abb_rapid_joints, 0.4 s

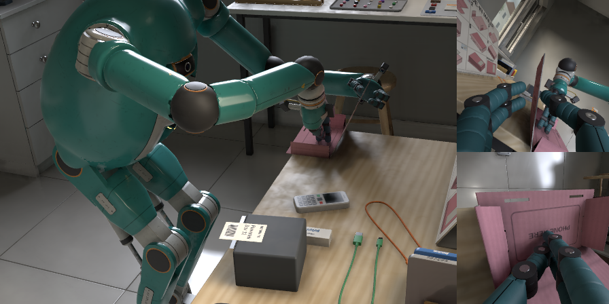R joints 103 52 -72 99 94 -64 -24, 516 -6 18, -1 41 -91, -2 91 41, 0, tips 0 21 144, 12 22 157, -12 22 157. L joints 52 34 -1 68 139 -75 27, 591 157 82, 20 -93 31, -88 -3 48, 19, tips 0 19 145, 12 -17 147, -12 -17 147. Torso joints 349. Base. Camera 915 -1310 725, -39 79 -47, 91 41 -8
T_ROB_R: MoveAbsJ [102.8,52.5,-71.9,99.3,93.6,-64.0,-24.4], vmax, fine, tool0;
T_ROB_R: g_MoveTo 0.0;
T_ROB_R: Set_thumb [0.0,20.9,143.7];
T_ROB_R: Set_index [11.5,22.2,157.2];
T_ROB_R: Set_middle [-11.5,21.7,157.4];
T_ROB_L: MoveAbsJ [52.2,33.8,-0.7,67.7,138.5,-75.1,27.1], vmax, fine, tool0;
T_ROB_L: g_MoveTo 18.5;
T_ROB_L: Set_thumb [0.0,18.5,145.4];
T_ROB_L: Set_index [11.5,-17.3,146.8];
T_ROB_L: Set_middle [-11.5,-17.0,146.5];
Set_torso [349.2];
Set_base [0.0,0.0,0.0];

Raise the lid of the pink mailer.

T_ROB_R: MoveAbsJ [102.5,52.2,-71.6,99.6,93.6,-63.4,-24.3], vmax, fine, tool0;
T_ROB_R: Set_thumb [0.0,34.5,134.3];
T_ROB_R: Set_index [11.5,9.3,155.3];
T_ROB_R: Set_middle [-11.5,9.8,155.5];
T_ROB_L: Set_thumb [0.0,19.4,145.4];
T_ROB_L: Set_index [11.5,-16.9,146.7];
T_ROB_L: Set_middle [-11.5,-17.1,146.5];
